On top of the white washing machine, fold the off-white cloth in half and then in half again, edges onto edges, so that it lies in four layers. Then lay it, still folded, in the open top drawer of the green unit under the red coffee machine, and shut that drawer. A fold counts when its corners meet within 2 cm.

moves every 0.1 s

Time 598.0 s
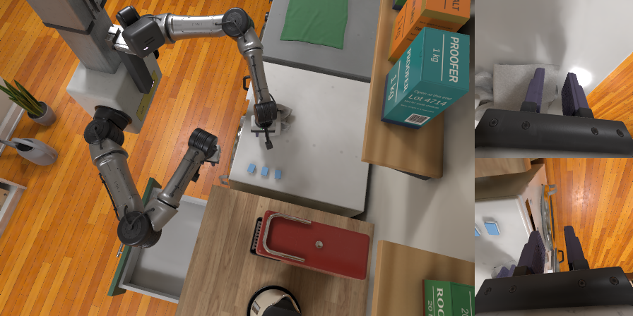C570 R473769342500600500401500516030e428731275 L526792380500600500400500501028e502718453

L500517499e501507497
L500511499
L500506500
L500503500
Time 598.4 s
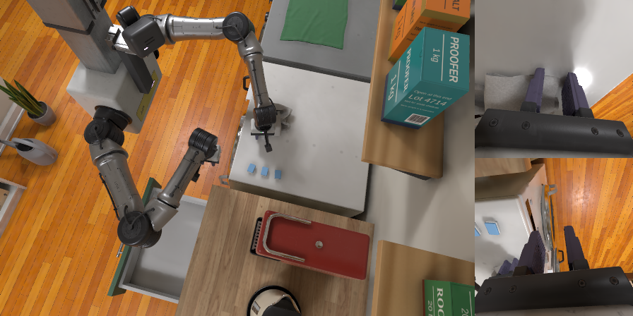C570 R473769342501600500401500516030e428730275 L526797380501600500400501501028e503720452

L499503500500500501473
hold
hold
L499503500499500500500
hold
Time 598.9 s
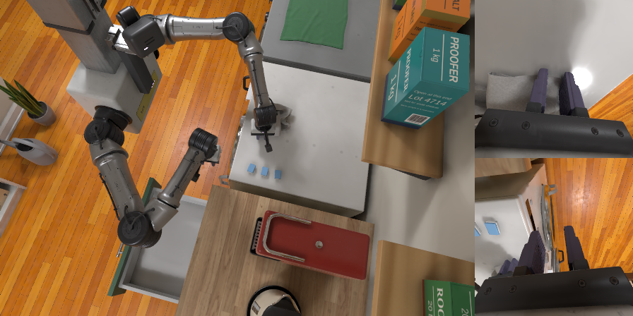C570 R474769342501600500401501516030e428730275 L526797380501600500400501501015e503720452

hold
hold
hold
L499503501
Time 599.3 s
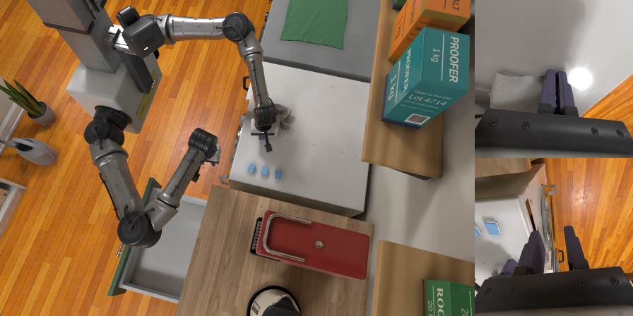C570 R474769342501600500401501516030e428730275 L526797380501600500400501501002e503720452

hold
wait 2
L499497501
L500490502
L502478503
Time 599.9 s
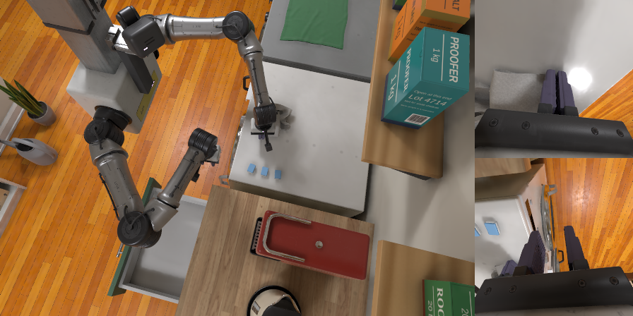C570 R473769342500600500401500516030e428731275 L526795380500600500400500501002e503719453

L505469504500503500500
L506464507500511500500
L506463512500519500500
L507461516500527500500e497484517
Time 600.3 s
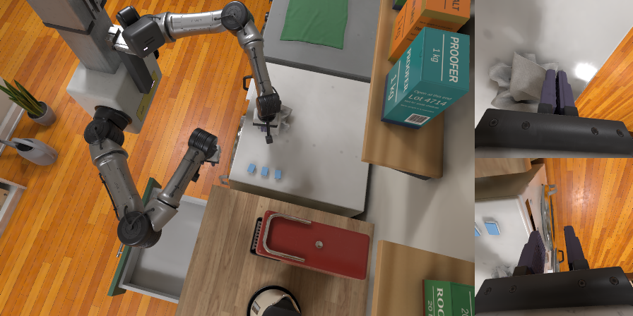C570 R473769342501600500401500516030e428730275 L528780383500600499401500516002e502713458

L508461518501533500500e496485519
L508461518501535500500e497488518
L508461519500536500500e497489518
L508463518500536501500
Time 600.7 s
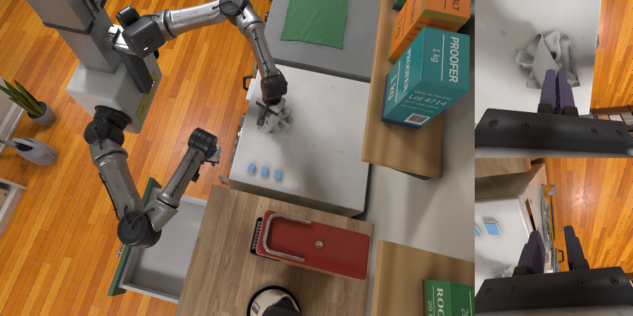C570 R473769342501600500401501516030e428730275 L531765390500600500418500557002e500707466

L507465516501536500500
L505467513500535500500
L504469512500535500500
L504470512500536500500e497493506
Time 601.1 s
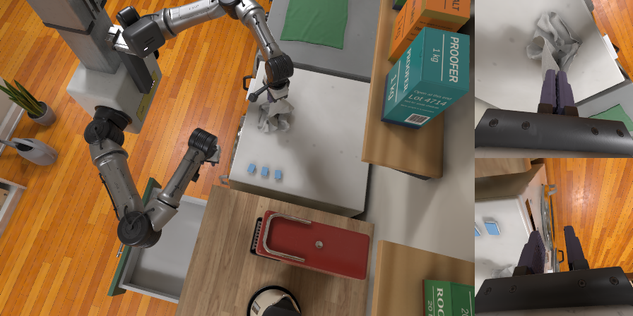C570 R473769342501600500401500516030e428731275 L534750397500600499459501591002e499705472

L504470511500536500500e496491504
L504470511500535500500
L504470511500535500500
L504471511501535500500
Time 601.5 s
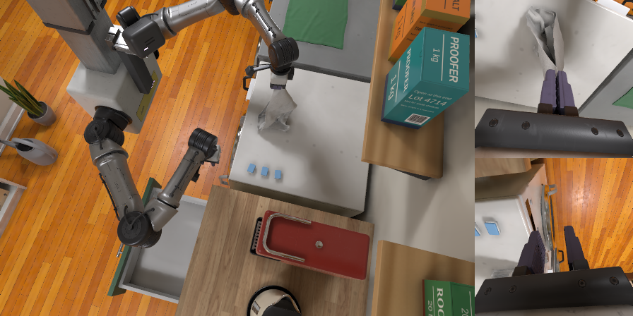C570 R473769342501600500401500516030e428731275 L536737402500600499511501599002e498702474

L504472510501534500500
L503478507500526500500e497493499
L502485505500518499500
L501493503500509499500
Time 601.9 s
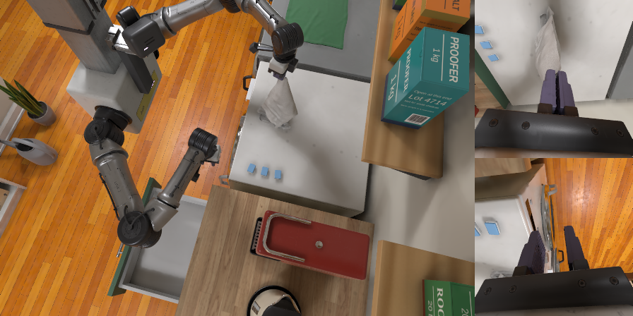C570 R473769342501600500401500516030e428730275 L537725406500600500555500584002e497700474

L500498501500503500500
L500500500
hold
hold
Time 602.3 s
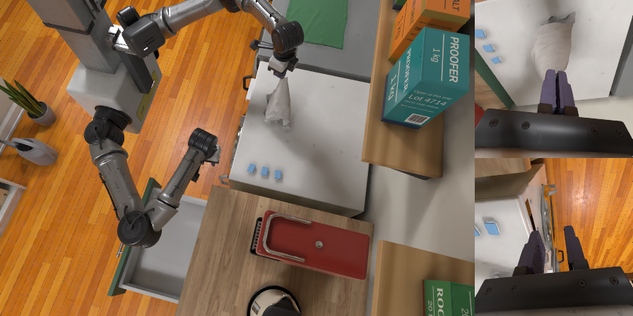C570 R473769342500600500401500516030e428730275 L538725406500600500557500582002e497700474

hold
hold
hold
hold
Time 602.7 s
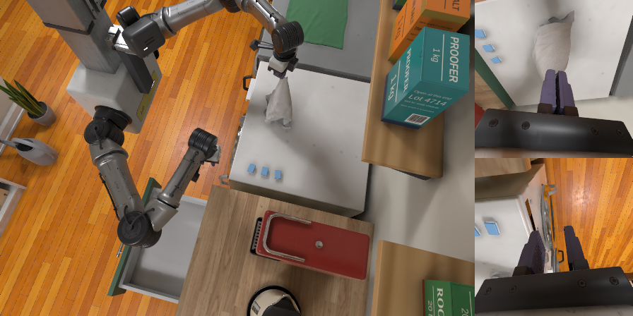C570 R473769342501600500401500516030e428730275 L538725406500600500557500582002e497700474

hold
hold
hold
hold
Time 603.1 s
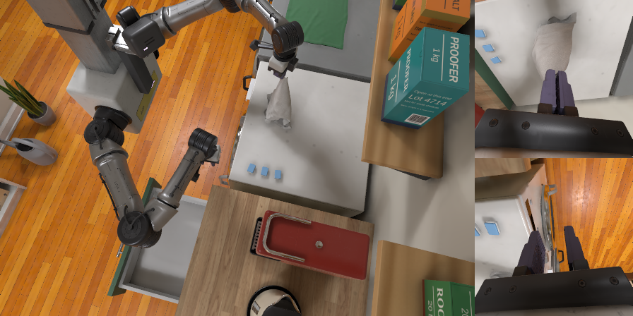C570 R473769342501600500401500516030e428730275 L538725406500600500557500582002e497700474

hold
hold
hold
hold
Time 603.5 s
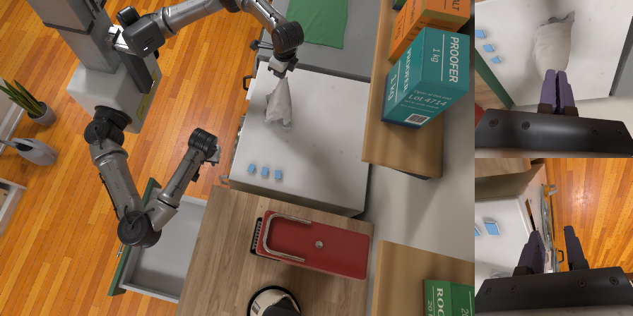C570 R473769342501600500401500516030e428730275 L538725406500600500557500582002e497700474

hold
L500495501500504498500
L500490503500509496500
L500482505501516493500
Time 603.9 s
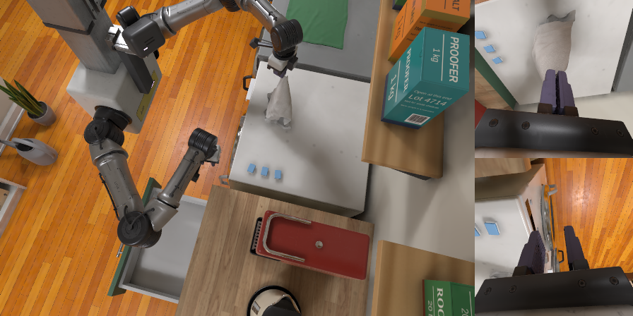C570 R473769342501600500401500516030e428730275 L538723407503600500562499579002e496699474

L500476506501521491500
L500473507501523490500
L500473508501523490500e492488511
L500472507501524489500e491488511
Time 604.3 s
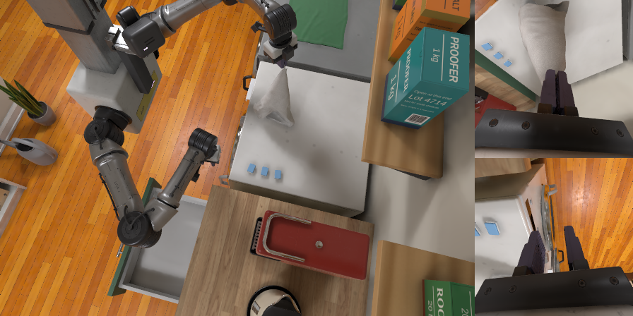C570 R473769342501600500401500516030e428730275 L538712410517599498583487554002e494694478

L500472506502524489500e491489510
L500473505503523488500
L499472505505522488500
L499472504506522487500
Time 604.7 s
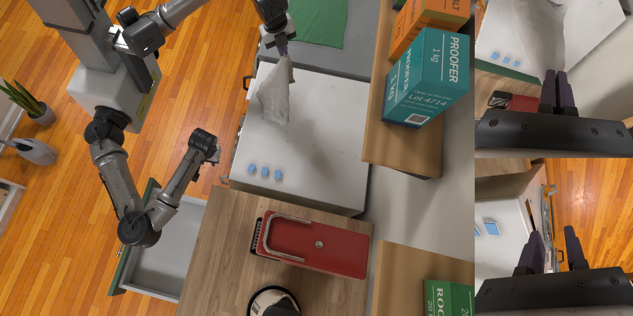C570 R473769342501600500401500516030e428731275 L537700412532594493593470522002e490690482

L499471503506522487500
L499471504506521487500
L500473504506520488500
L500479502505516490500e493492506
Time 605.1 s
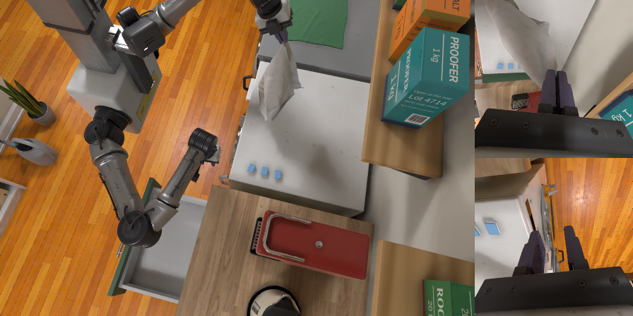C570 R473769342501600500401500516030e428731275 L537689413545588490588454493002e487686484

L500486501503511493500
L499494501502505497500
hold
hold
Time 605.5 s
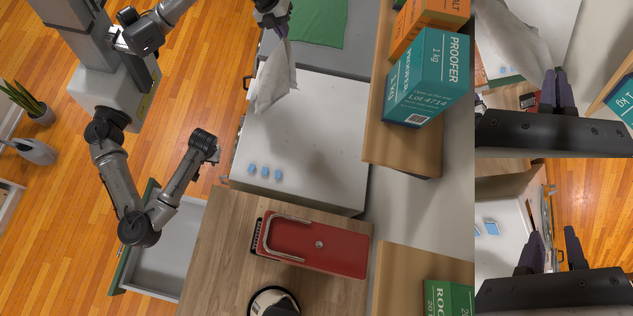C570 R473769342501600500401500516030e428730275 L537684414551585487582447479002e486685486

hold
hold
hold
hold
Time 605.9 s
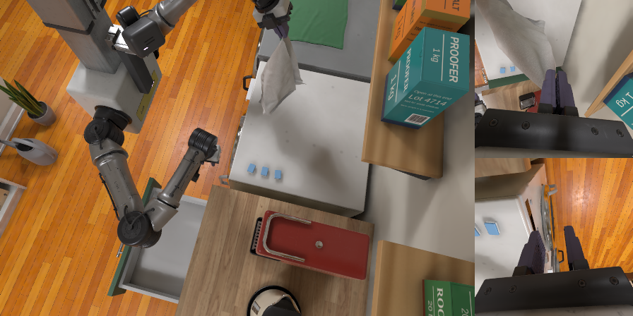C570 R473769342501600500401500516030e428730275 L537684414551585487582447479002e486685486

hold
hold
hold
hold
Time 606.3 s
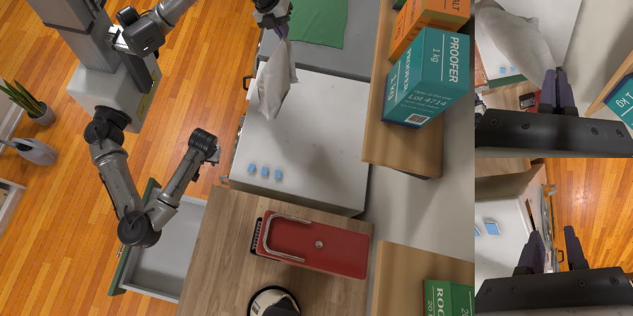C570 R473769342501600500401500516030e428730275 L537684414551585487582447479002e486685486

hold
hold
hold
hold
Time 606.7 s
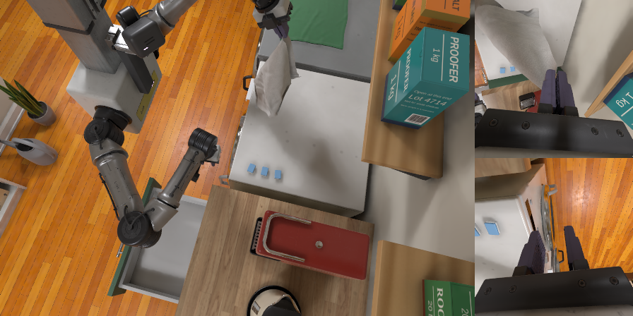C570 R473769342501600500401500516030e428730275 L537684414551585487582447479002e486685486

hold
hold
hold
hold
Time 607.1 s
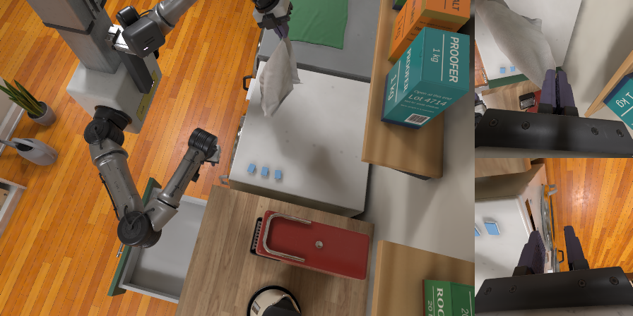C570 R473769342501600500401500516030e428730275 L537684414551585487582447479002e486685486

hold
hold
hold
hold
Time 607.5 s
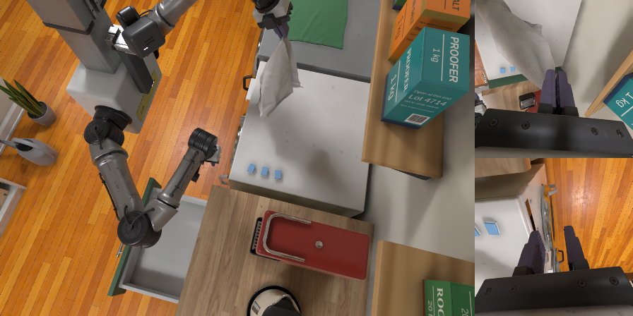C570 R473769342501600500401500516030e428730275 L537684414551585487582447479002e486685486

hold
hold
hold
hold
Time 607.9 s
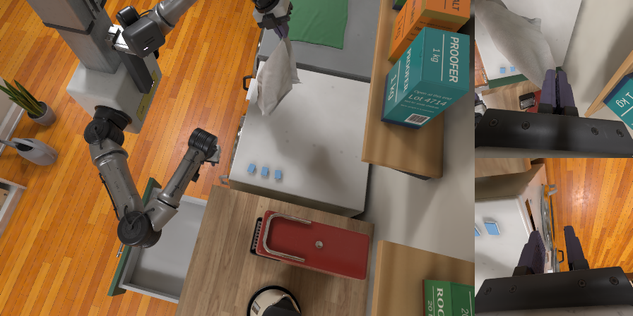C570 R473769342501600500401500516030e428730275 L537684414551585487582447479002e486685486

hold
hold
hold
hold
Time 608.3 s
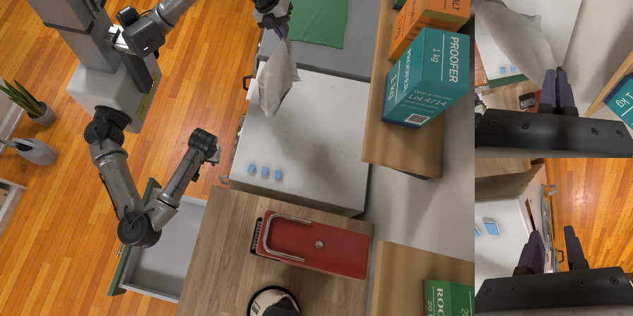C570 R473769342501600500401500516030e428730275 L537684414551585487582447479002e486685486

hold
hold
hold
hold
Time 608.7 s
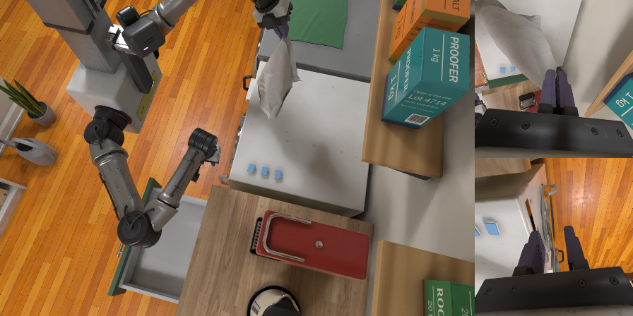C570 R473769342501600500401500516030e428730275 L537684414551585487582447479002e486685486

hold
hold
hold
hold
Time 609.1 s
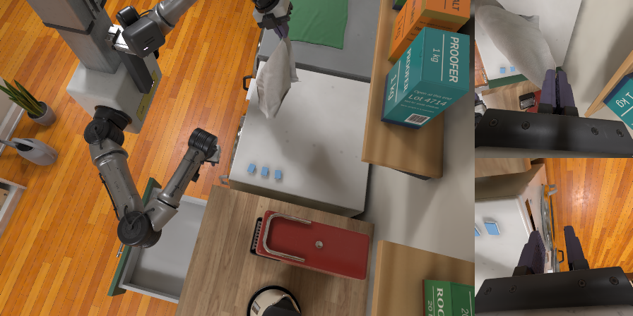C570 R473769342501600500401500516030e428730275 L537684414551585487582447479002e486685486

hold
hold
hold
hold
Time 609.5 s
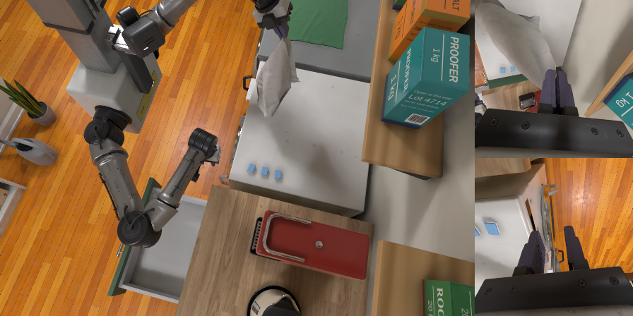C570 R473769342501600500401500516030e428730275 L537684414551585487582447479002e486685486

hold
hold
hold
hold
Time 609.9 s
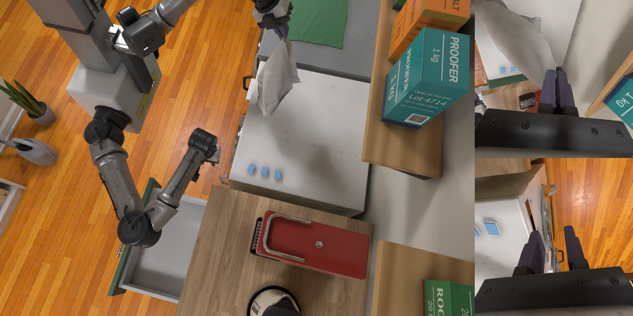C570 R473769342501600500401500516030e428730275 L537684414551585487582447479002e486685486

hold
L499499494
L497499486
L494499476
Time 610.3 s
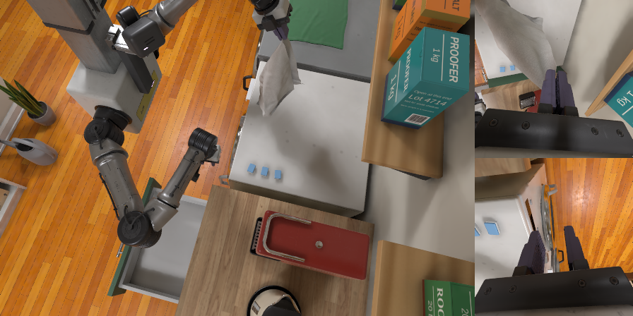C570 R473769342501600500401500516030e428730275 L536683411551585487582447479002e486684483

L491499468
L490499464500501499500
L491499463e496494470
L491499463e494493468
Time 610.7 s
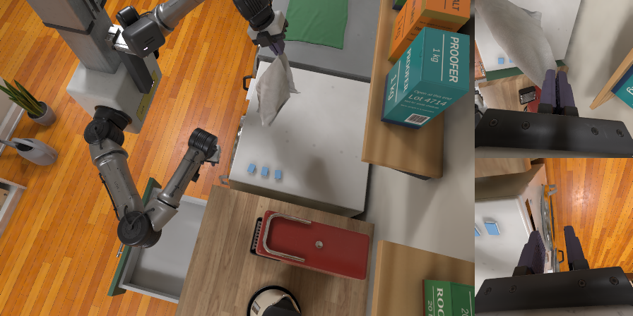C570 R473769342500600500401500516030e428730275 L532683396551585487582447478002e485682471

L490499464e494495467
L490499464e494497467
L490499464e493497466
L490499464
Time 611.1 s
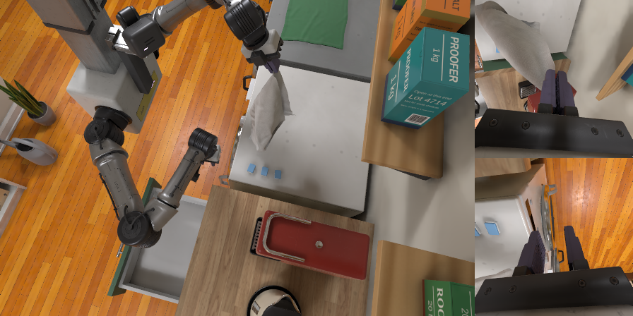C570 R473769342501600500401500516030e428730275 L528683381551585487582447479002e482680456

L491501467500500500500
L494505478500500501500
L498510491500500501500
L501516504500500502500
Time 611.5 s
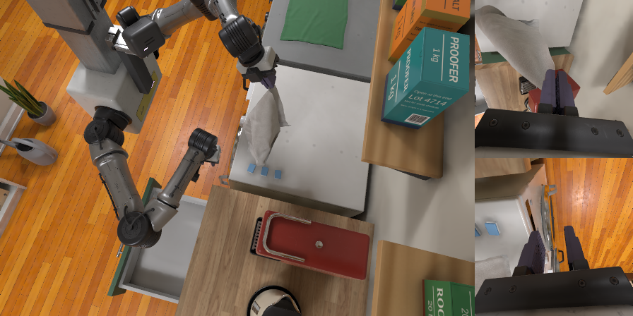C570 R473769342500600500401500516030e428731275 L525684371550585487583448479002e480681447

L502520513501500503500
L503521518501500504500
L504522519501500504500e511507523
L505524523501500505500e511508526
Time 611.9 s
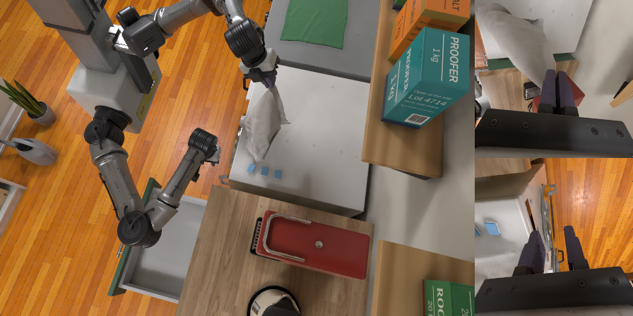C570 R473769342501600500401500516030e428731275 L526693376547588488585452478002e486685456

L506528528502501506500e513512529
L506529531502501507500e514515531
L506529532502500508500e513516531
L506530532502500508500e511516530
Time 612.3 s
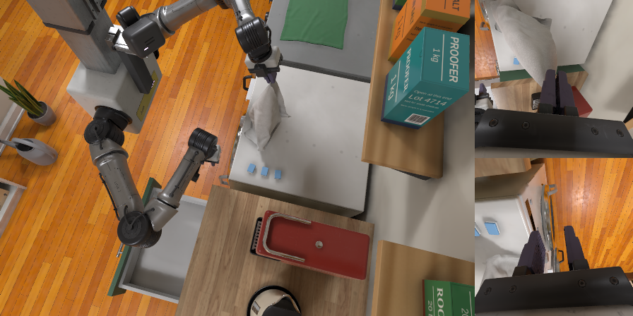C570 R473769342501600500401501516030e428731275 L529706390537592490589461477002e491691469

L507531532502500507500
L507530532502500507500
L507530532502500507500
L506530532502500507500
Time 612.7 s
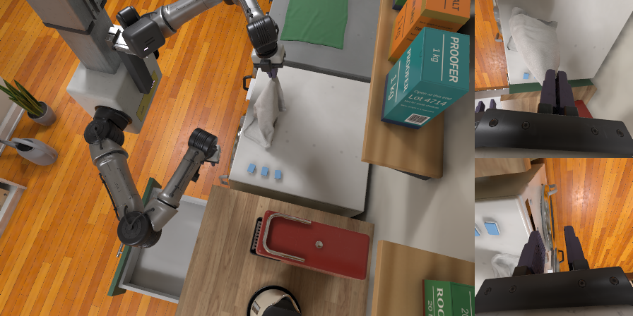C570 R473769342501600500401500516030e428731275 L532720404528596493593471476002e495699482

L506531532502500508500
L506531532502500508500e502517526
L506530532502500507500e501516526
L506530532502500507500e501517524
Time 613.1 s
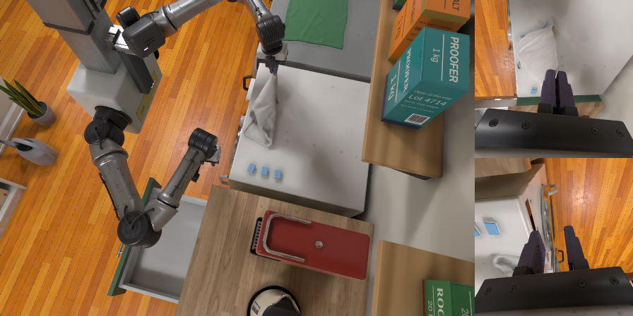C570 R473769342501600500401500516030e428730275 L535732417518598495595481475002e497707494

L506531532502500507500e500518523
L506530531502500507500
L506530531501500506500
L506529530501500505500
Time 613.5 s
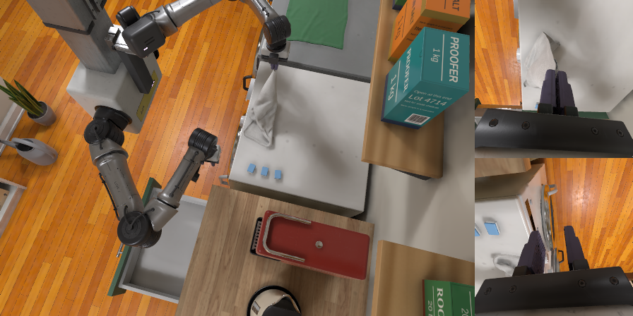C570 R473769342500600500401500516030e428731275 L537745430508600498596492475002e497715504

L505529528501500504500
L505528527501500504500
L504526526501500503500
L503520521501500502500e495507513
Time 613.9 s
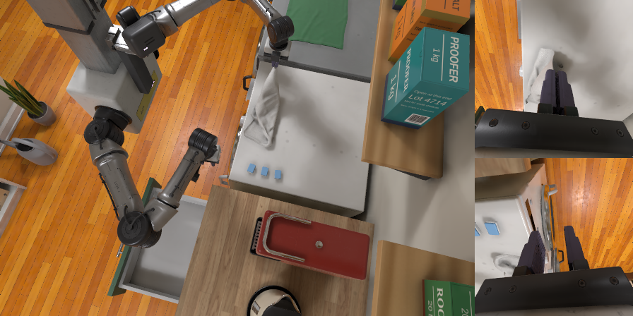C570 R473769342501600500401500516030e428730275 L540759444502600499597498475002e495723512

L502514514501500502500
L502506507
L501502502
hold
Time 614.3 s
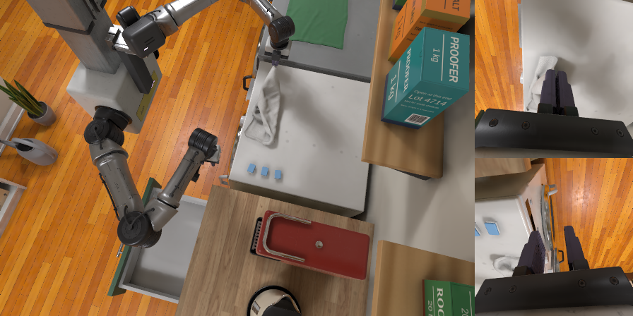C570 R473769342501600500401500516030e428731275 L541762448500600500597500475002e494724515

hold
hold
hold
R504499502502501500510 L500492497500504499500
R509498505505501499519 L499482494500509498500
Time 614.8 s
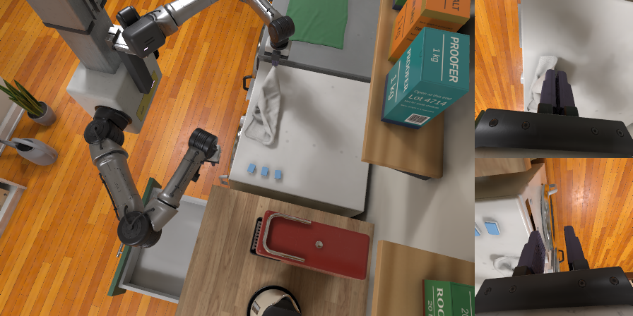C570 R474769342501600501401500517030e428731275 L540761447501600500596499472002e494723514

R516496510509502498500 L499469491500515496500
R522495513513503498528 L499460488500519494500
R527494516516503497500 L498455486501522493500
R529494517517503497524 L498454485501523493500e499477487
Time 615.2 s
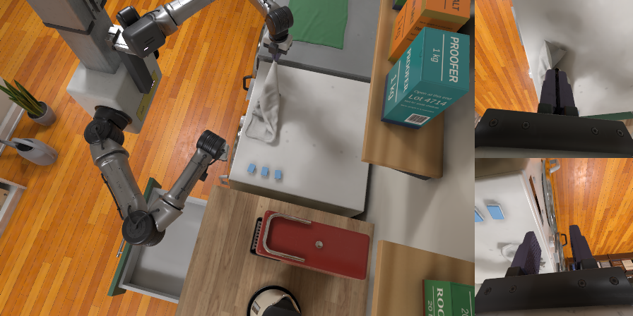C570 R483767348504598519402500520047e430733276 L540745442509600499585492448002e494717511

R529493518517503497500 L498454486501523493500e498477488
R529494519517503496508 L499454486501523493500e498479487
R527496521517502496500 L499456489502523493500e497480488
R526498523517502496500 L500457491504523492500
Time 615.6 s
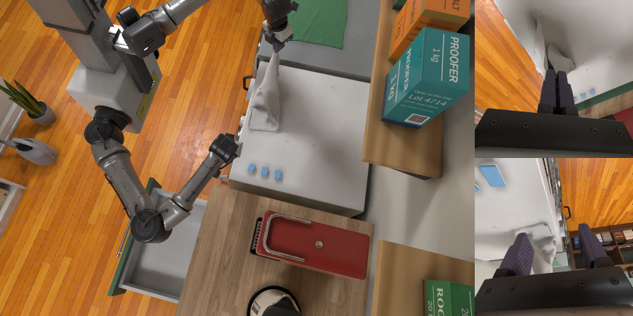C570 R496764356510590543403499524064e435738278 L539725437518598496561486422002e493708505

R526499524517501496500e512513508 L500457493505522492500
R525500524517500495504e513514508 L501458495505522492500
R525500524516500495500e512516509 L501458495505522491500e496490495
R524501525516500496500 L501458494505522491500e491478489
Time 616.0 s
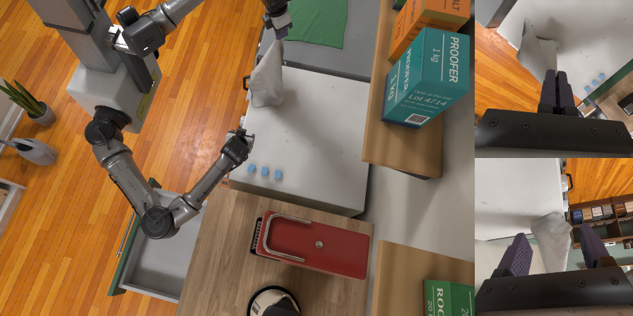C570 R507764366516576563403500525068e441744282 L539707434529595495530486405002e492700500

R524501525517501496500 L501459494506522492500e488474488
R524500524517501496500 L501458495506522491500e490479488
R523499522515500495500 L501458494505522491500e493483487
R521500520514500496503 L501460494505520492500e493484487
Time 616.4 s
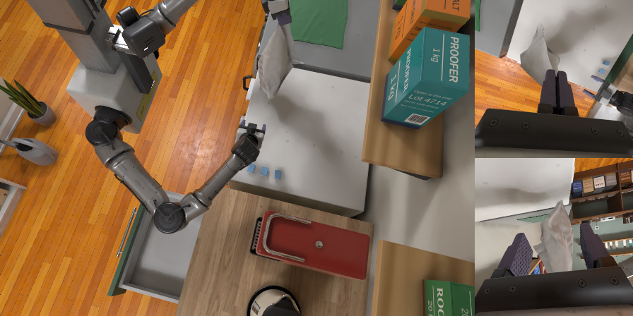C570 R516764375520559578403499525068e447753288 L540691432538592493500492400002e487690495

R515500515511500497500 L500469495504516494500e494487489
R509500509507500498500 L500480497503511495500
R504500504 L500491499
L500497499
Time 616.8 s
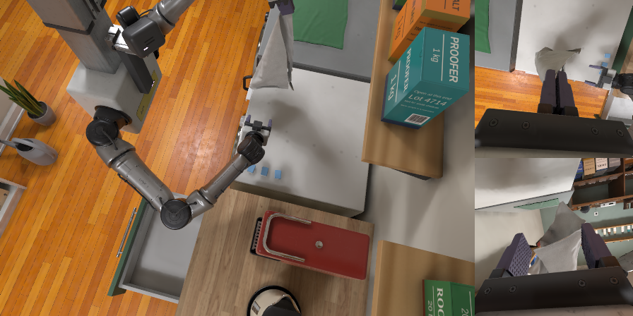C570 R522764381522547585403500525071e450758291 L540679430544589489478498402002e485686491

L500500499500501500500
L500500500
hold
hold
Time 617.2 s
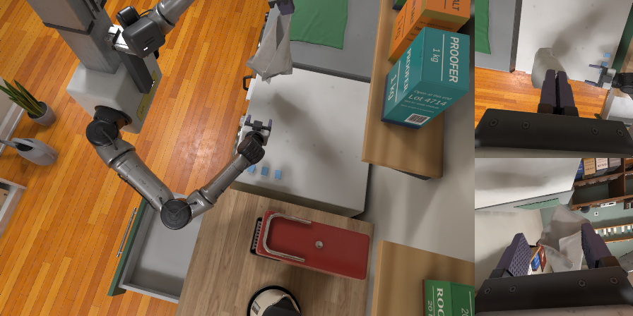C570 R522764381522547585403500525071e450758291 L540679430544589488478498403002e485686491

hold
hold
hold
hold
